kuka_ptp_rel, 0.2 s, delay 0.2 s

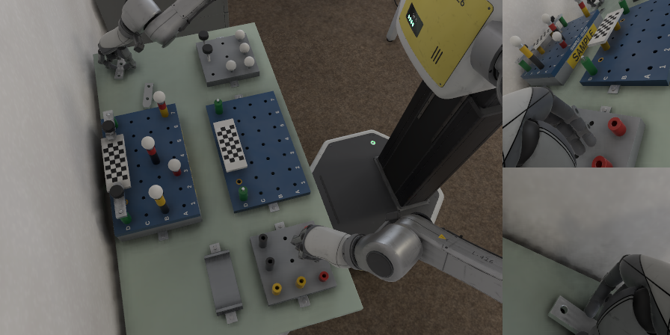R joints 51 42 -58 63 37 -52 57, 818 -374 3, 0 0 -100, 96 -27 0, 8, tips 17 34 122, 18 69 123, 7 48 68, -11 46 61. L joints 14 88 -50 136 42 -33 30, 450 325 63, 0 0 -100, -76 65 -1, 32, tips 15 -26 134, 25 -75 135, 7 -74 135, -11 -43 71. Torso joints 730. Base. Camera 656 526 946, -12 -44 -89, -96 26 0

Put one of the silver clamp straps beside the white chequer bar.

R: PTP_REL {A1 0.04, A2 0.51, A3 0.25, A4 1.06, A5 0.06, A6 -0.74, A7 0.12}
R: GRIP(0.0)
L: PTP_REL {A1 -0.39, A2 -0.97, A3 -0.16, A4 -0.46, A5 -0.92, A6 -0.25, A7 0.04}
L: GRIP(32.4)
